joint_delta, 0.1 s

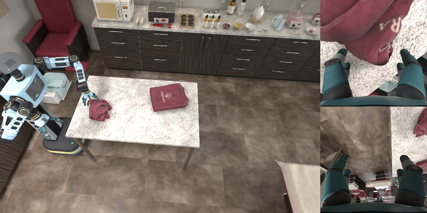R joints 109 68 -65 95 -94 116 129, 469 -399 400, 36 -10 -93, 26 97 0, 112, tips 19 -66 131, 19 66 131, -19 66 131, -19 -66 131. L joints 80 29 -90 93 -99 86 -79, 479 84 59, 0 0 -100, -80 -60 0, 112, tips 19 66 131, 19 -66 131, -19 -66 131, -19 66 131. Torso joints 658. Base. Camera 1212 -928 1540, -4 56 -83, 100 8 1

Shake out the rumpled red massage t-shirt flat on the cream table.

Rm500500500r500500500 L493499496495494492498500 B500500500
